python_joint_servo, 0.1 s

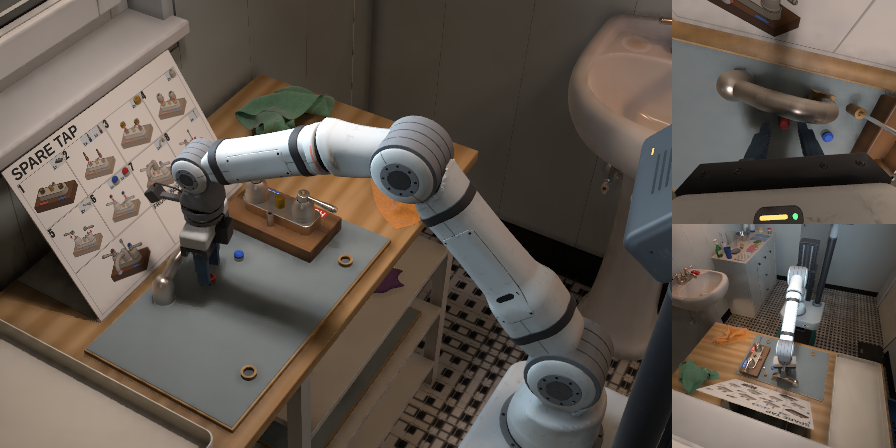R joints -8 37 79 1 63 -10, 675 94 47, 0 1 -100, 32 -95 -1, 38. Torso joints 296. Base. Camera -123 968 1215, 39 -63 -67, -84 -54 1
arm.servo_j([-0.148, 0.651, 1.380, 0.010, 1.108, -0.183])
arm.gripper.move(0.038)
torso.move(0.296)
base.move(0.000, 0.000, 0.000)

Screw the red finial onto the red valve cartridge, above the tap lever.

arm.servo_j([-0.149, 0.664, 1.399, 0.011, 1.073, -0.184])
